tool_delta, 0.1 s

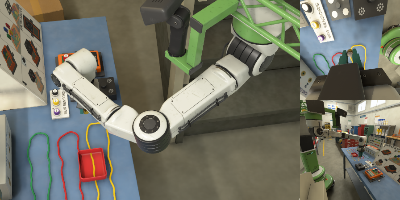R -167 1334 1018, -1 100 0, 98 1 18, 18. Base. Camera 1417, 3 78 62, 100 -4 0

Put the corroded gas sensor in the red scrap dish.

R444502501499500500482
